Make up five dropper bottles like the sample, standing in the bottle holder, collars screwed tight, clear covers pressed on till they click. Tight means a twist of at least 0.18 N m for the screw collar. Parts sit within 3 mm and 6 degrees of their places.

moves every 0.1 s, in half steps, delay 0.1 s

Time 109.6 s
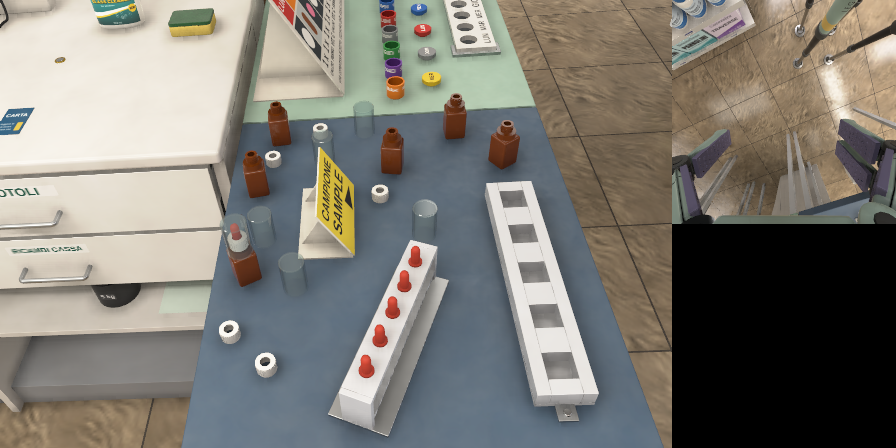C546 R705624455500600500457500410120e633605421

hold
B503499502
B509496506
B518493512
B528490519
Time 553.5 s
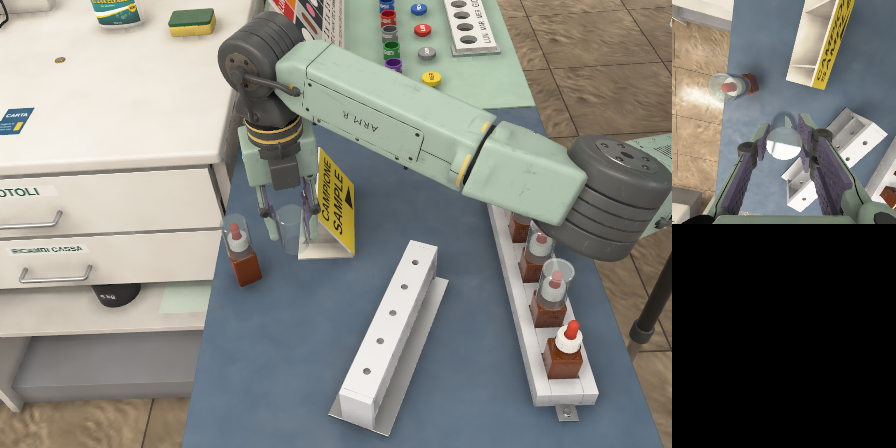C546 R476639390499600500598501521035e555602354

R561450466500510500500
R573468462500508500500
R580484459501506497500
R585494456501506497500
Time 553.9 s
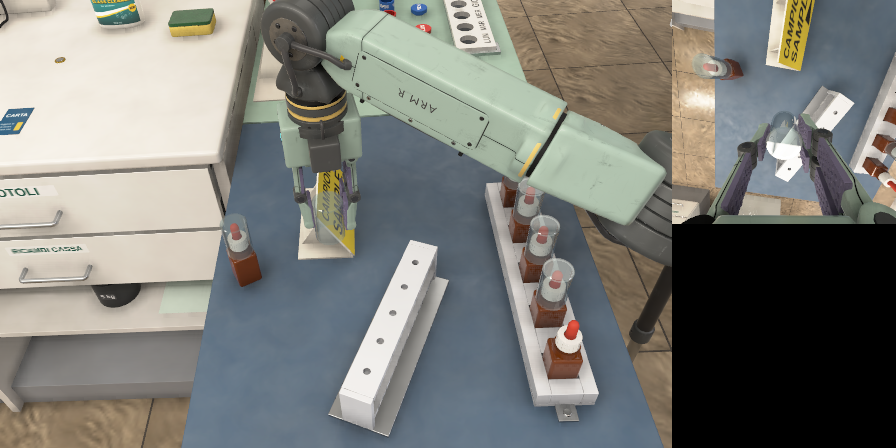C546 R490630382499600499599502514035e566597346

R583500455501506497500
R581502456501506497500e576500456
R583502455501506497500
R583500459499506498500
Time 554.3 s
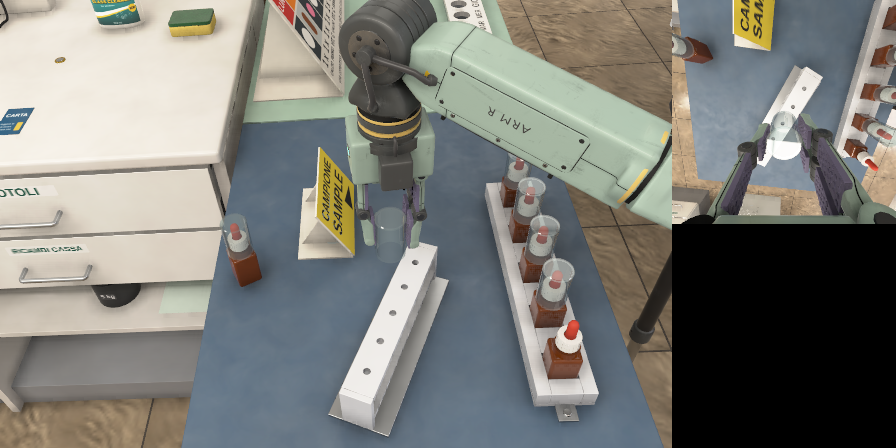C546 R506629374499600500599501510035e583597335

R581502460499506498500
R583502459501506497500
R583500459501504497500
R582502458501504497500
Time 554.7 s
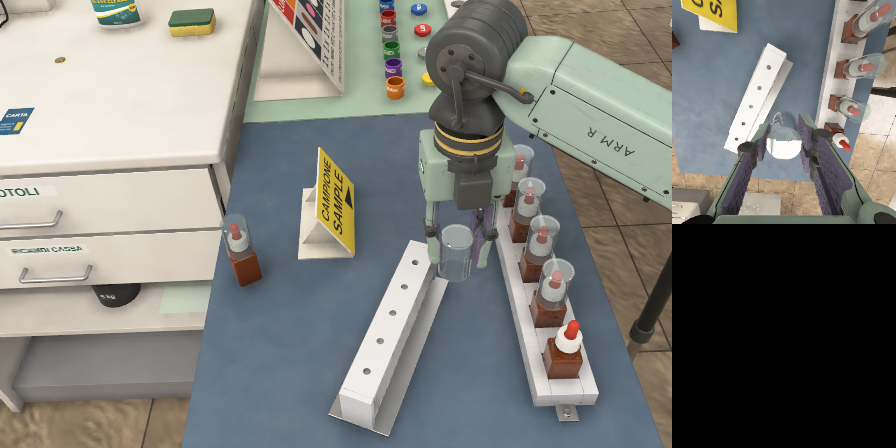C546 R527629364499600500600501505035e601599328

R580504459501506497500e583520484
R580504459501506497500e597500497
R581502460499506498500e597498502
R572500465500506500500e584504503
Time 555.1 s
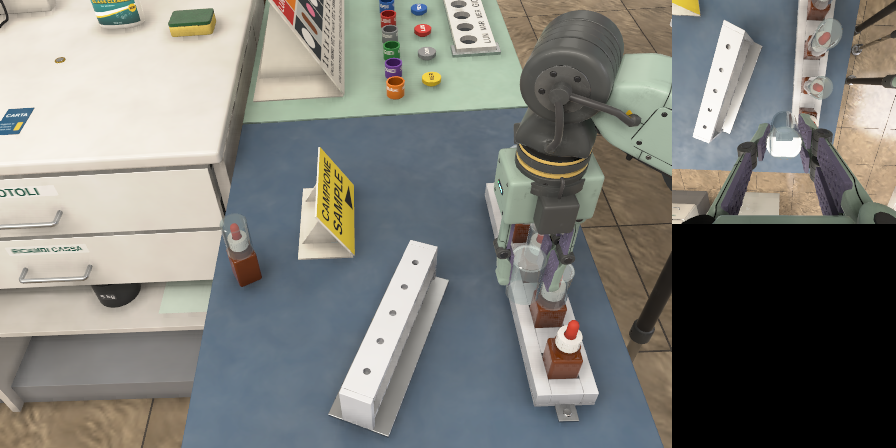C546 R542630357499600500600501502035e620602325

R560506468e580496512
R539518481501502497500e554498511
R519528493e526510503
R505522497
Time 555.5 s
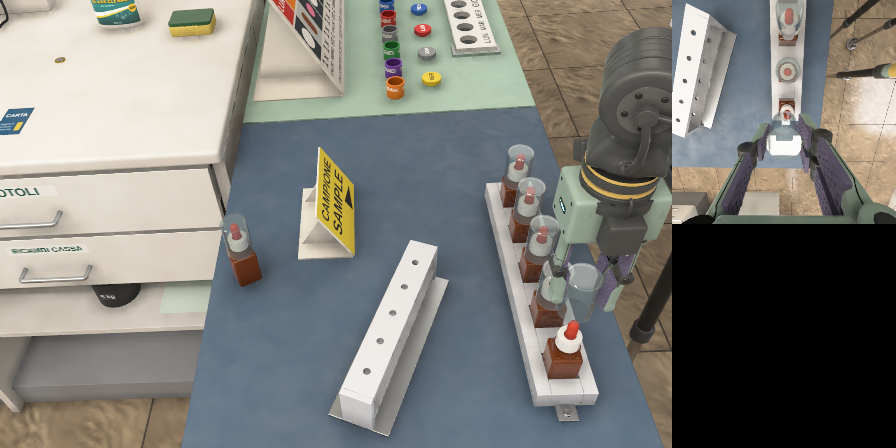C546 R556632350500600500600500499035e636602327

hold
hold
hold
R500506500
R501512502
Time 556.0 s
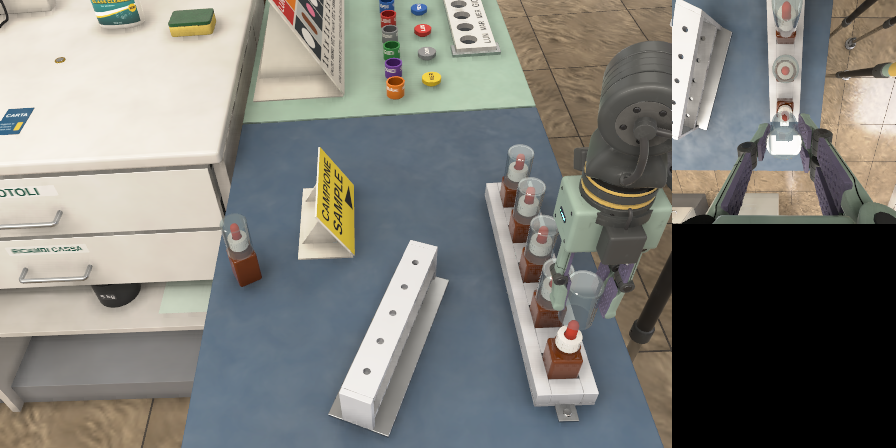C546 R556634350500600500600500499035e637604327

R502516504
R502518504
R501522502
R501526502
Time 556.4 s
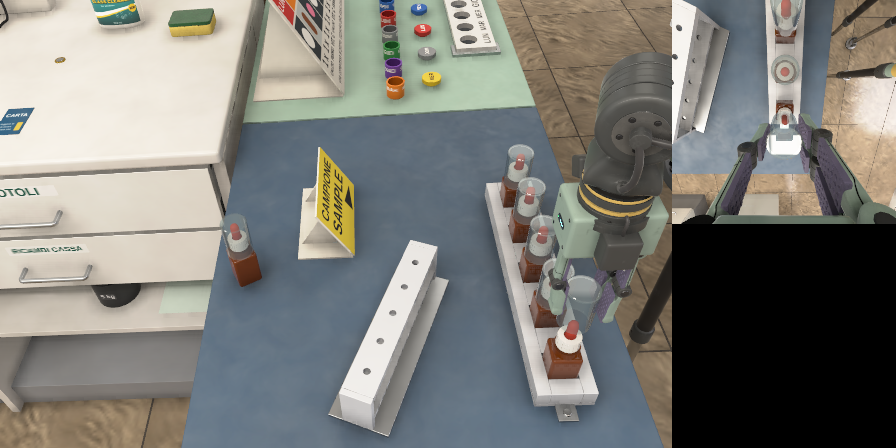C546 R556637351500600500600500499035e638605326

R500526500
R500526500
R500524500
R501522502
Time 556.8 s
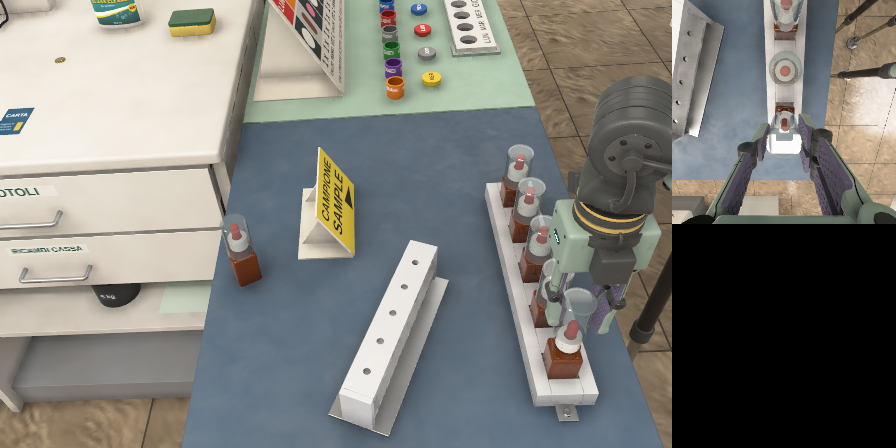C546 R556643351500600500600500499035e638608325

R502516499
R501512497
hold
hold
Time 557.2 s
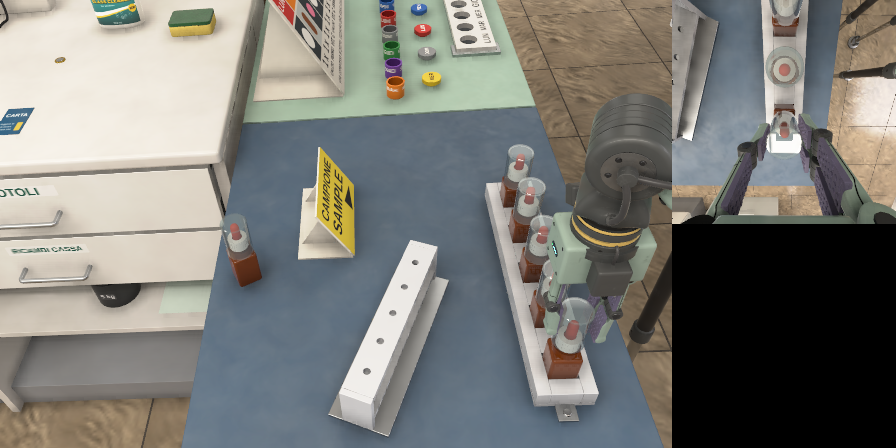C546 R556647351500600500600500499035e639610325

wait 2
R500502500
R500504500
R500504500
R502504499
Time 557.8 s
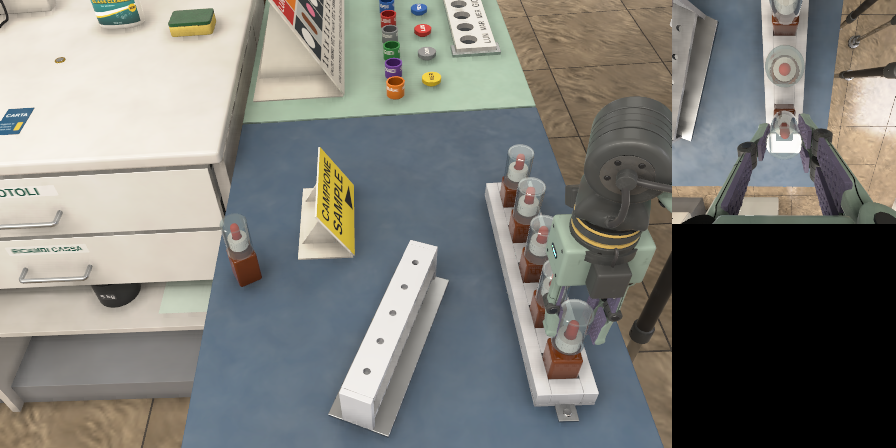C546 R556647351500600500600500499035e639611324

hold
R500502500
R500502500
R500502500
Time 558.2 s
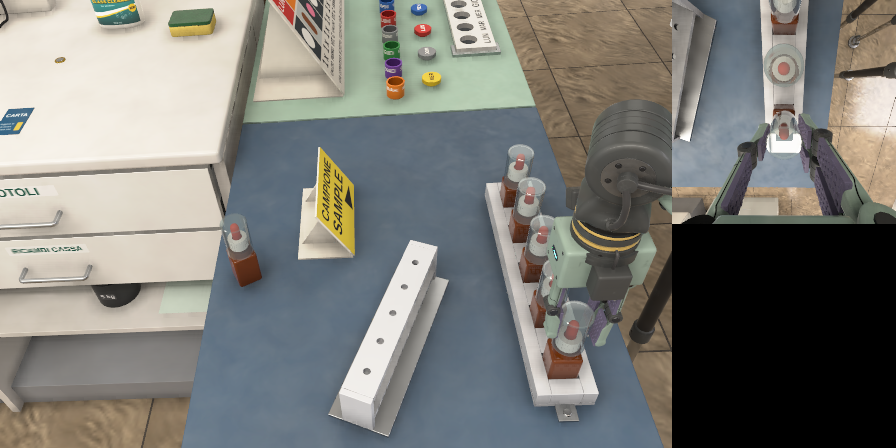C546 R556648351500600500600500499035e639611324

R500502500
hold
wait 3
R499502498
R497504499
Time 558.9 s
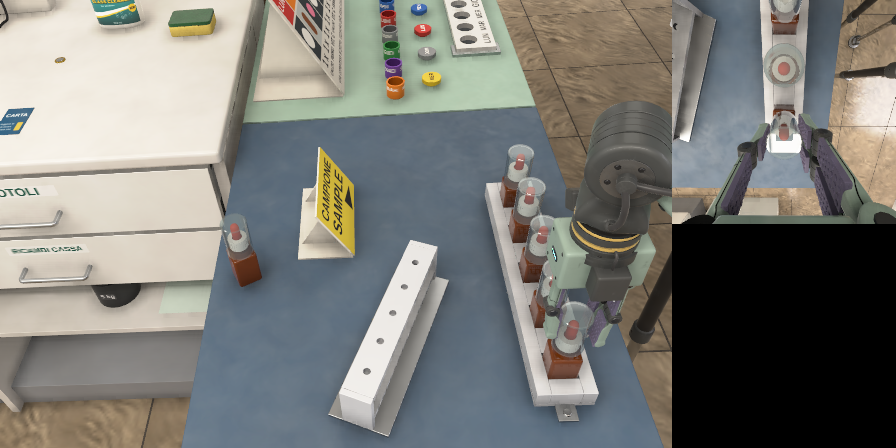C546 R556648351500600500600500499035e639611324

hold
R500506500
R500508500
R499508498
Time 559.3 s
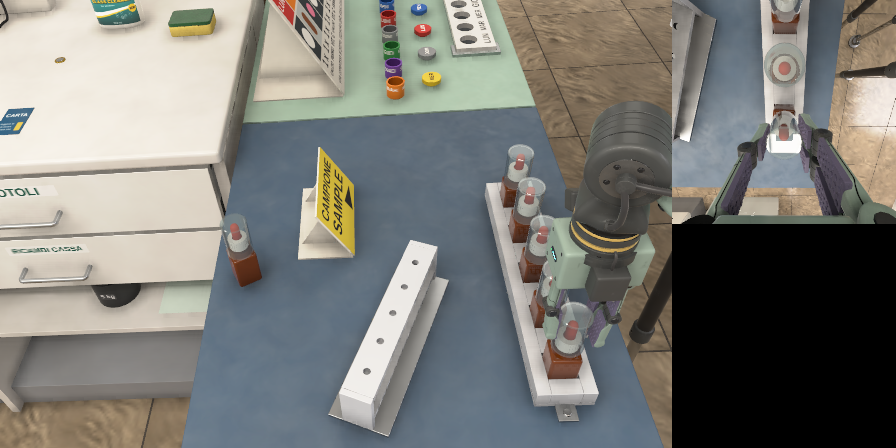C546 R556648351500600500600500499035e639611324

hold
hold
hold
hold
hold
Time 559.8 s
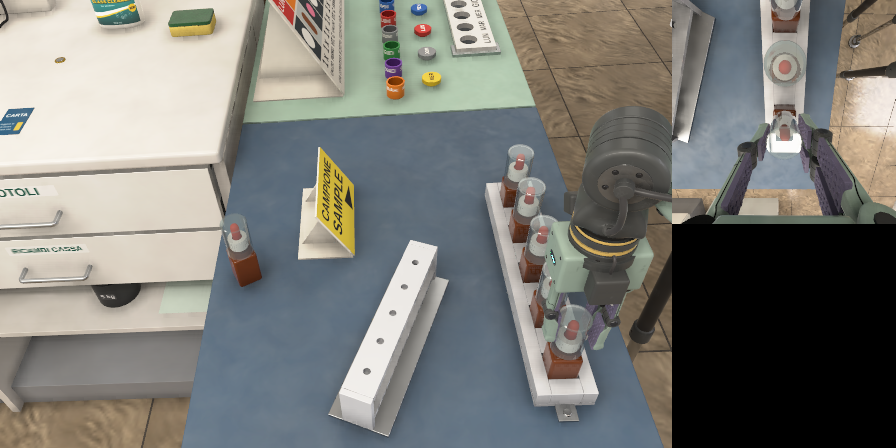C546 R556649350500600500600500499035e639612324

R502502499
R502504499
R500506500
R501508502
R501508502
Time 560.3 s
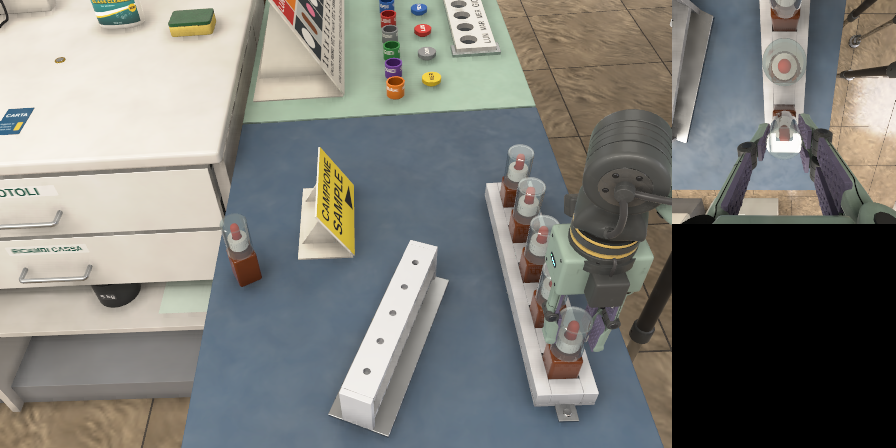C546 R556650350500600500600500499035e640612324

R501508502
R501508502
R501510502
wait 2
R500508500
R500504500
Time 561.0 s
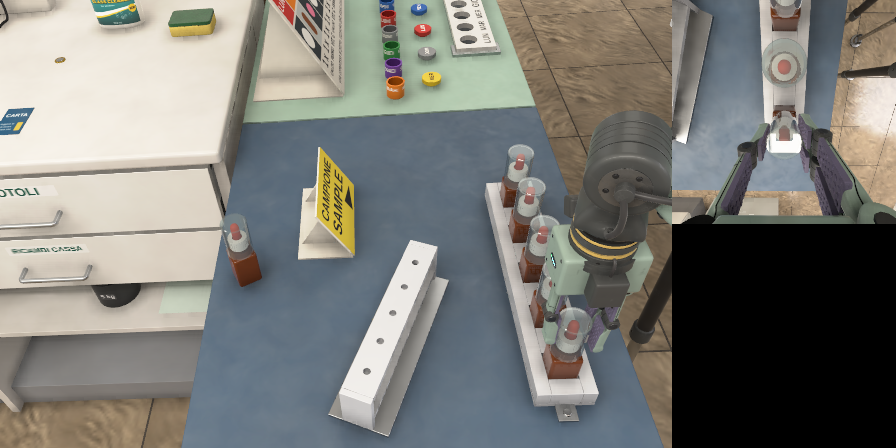C546 R556651350499600500600501499035e640613324

R500498500e501492502
R498492501
R499490503
R501490502
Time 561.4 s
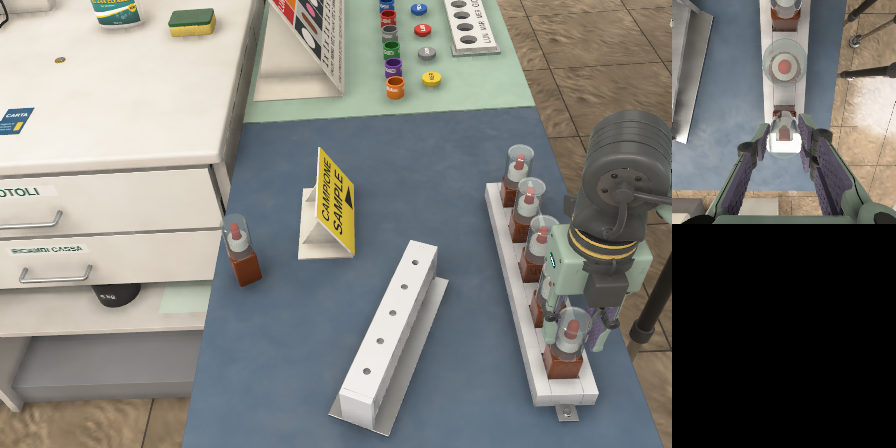C546 R556650350500600500600500499035e640611324

R500494500
hold
hold
R500502500
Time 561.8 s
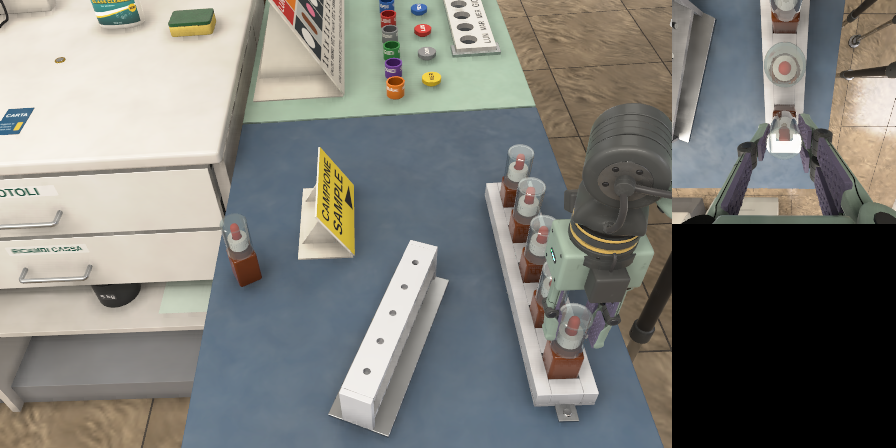C546 R556649350500600500600500499035e639611324

R500504500
R500506500
R500508500
R500508500
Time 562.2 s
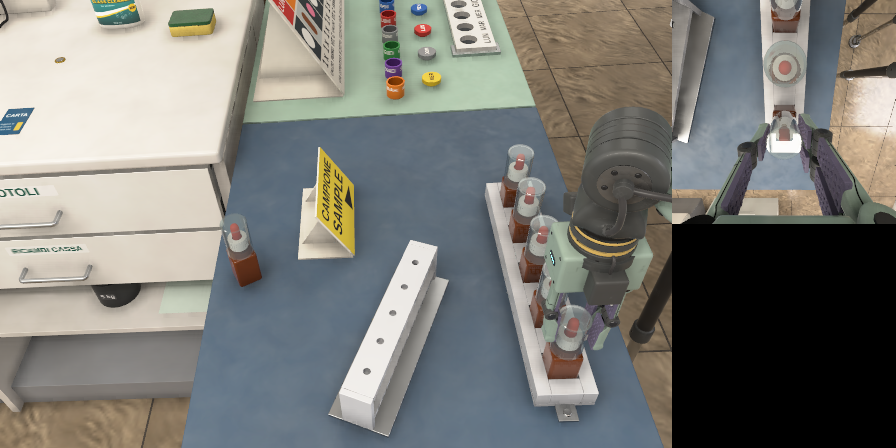C546 R556650350500600500600500499035e639611324

R500506500
hold
hold
R500502500500500500517
hold
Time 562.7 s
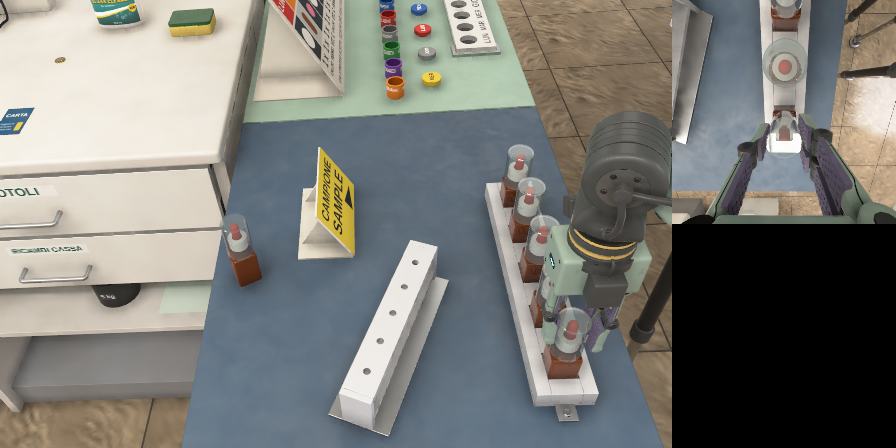C546 R556651350500600500600500499035e640612324

hold
hold
hold
hold
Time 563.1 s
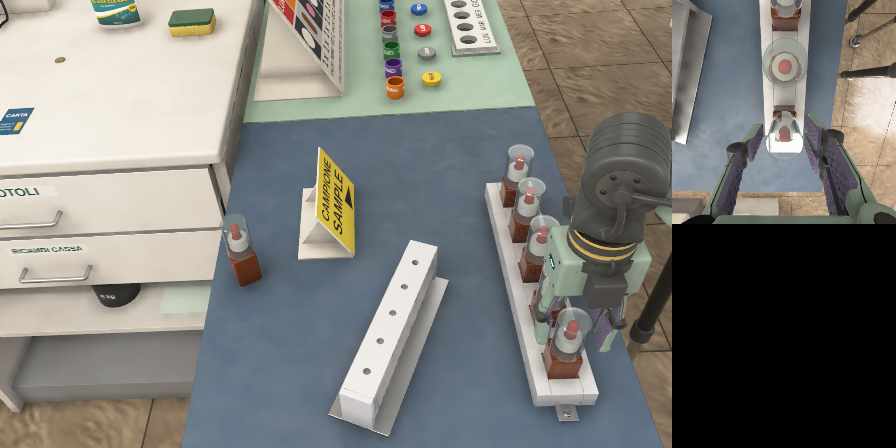C546 R556651350500600500600500499052e640612324

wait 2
R501484502
R501464502
R499446503
R493434504500500500513
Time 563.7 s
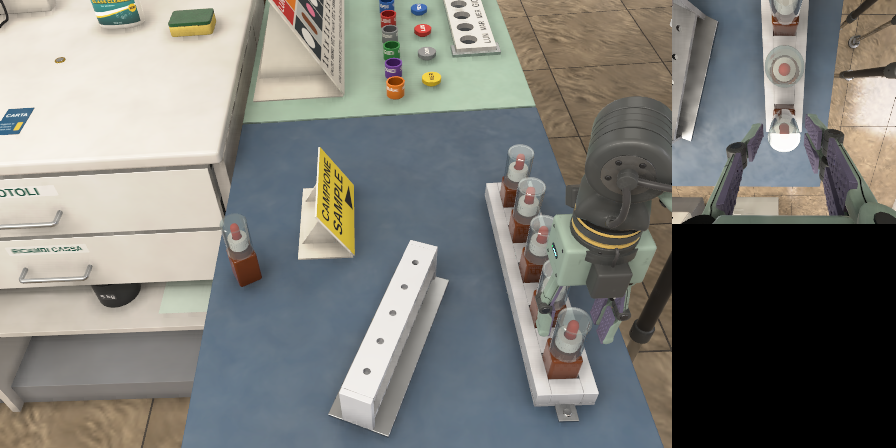C546 R556646351500600500600500499052e639610324

R473440504
R454456507500500500526e452462506
R444470509e440474500
R442476509500500500526e434488497
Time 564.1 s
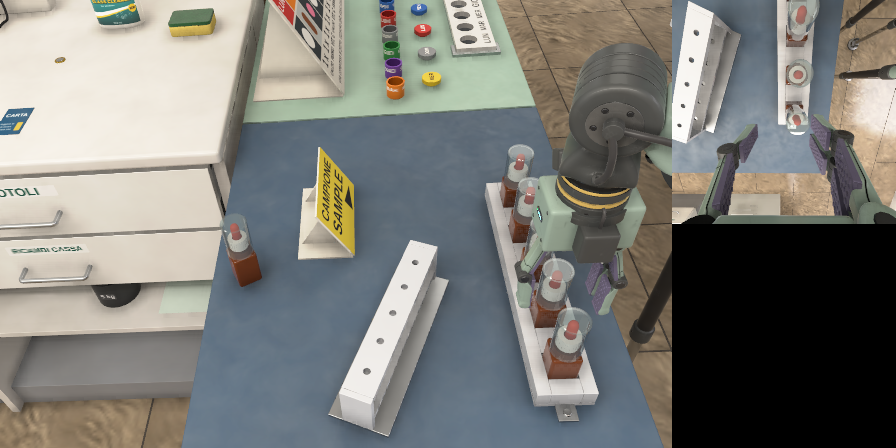C546 R549634352500600500600500499070e632603326

R444480509e434496497
R442480513498500501521e433496500
R442480513e432498502
R441480511500500500517e433502504
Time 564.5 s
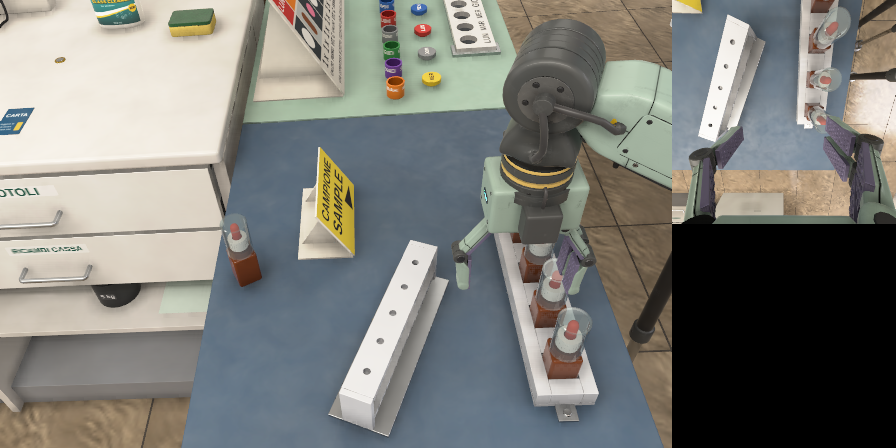C546 R537629354500600499600500499101e618601325

R444478509501500502500e434506506
R453480508499500503513e448500508
R465484506
R478490504
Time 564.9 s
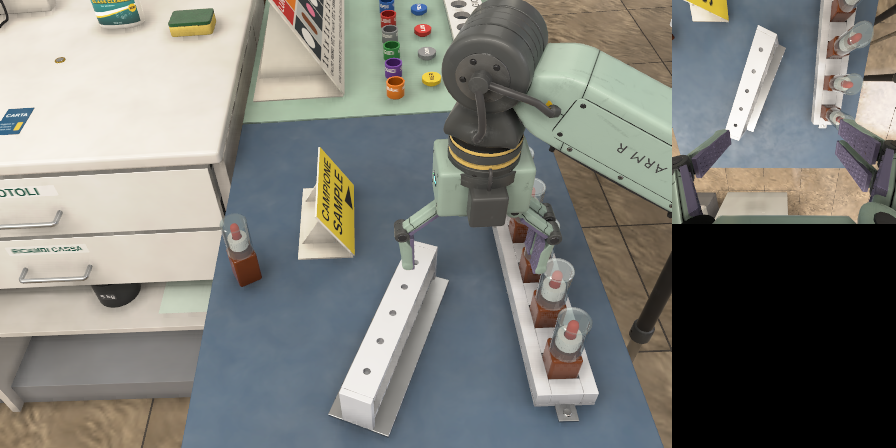C546 R526625356500600500600500499120e604601327

R488496503500500500500
hold
hold
hold
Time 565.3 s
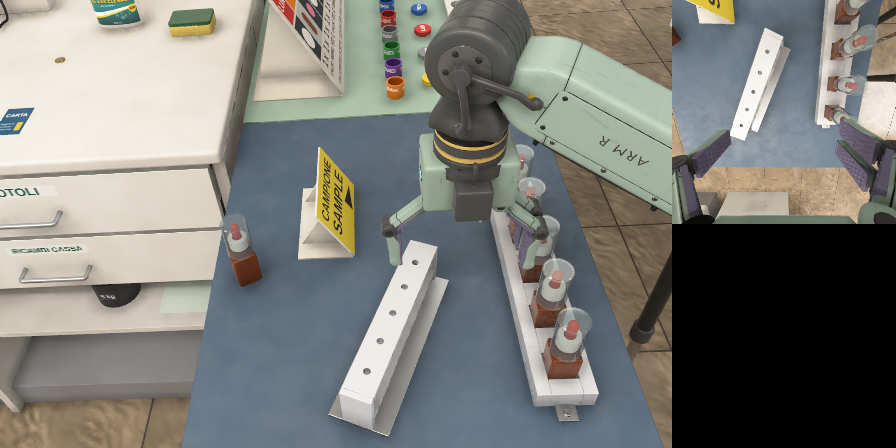C546 R523624357500600500600500499120e600600328

hold
hold
hold
hold
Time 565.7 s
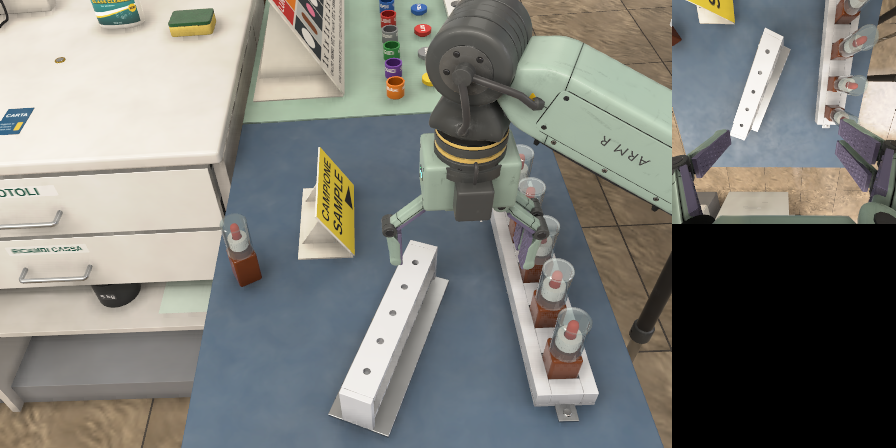C546 R523624357500600500600500499120e600600328

hold
hold
hold
hold
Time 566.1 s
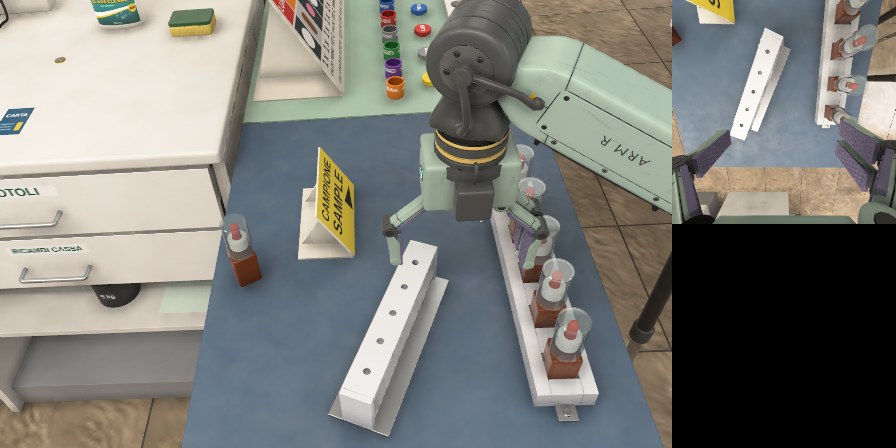C546 R523624357500600500600500499120e600600328

done
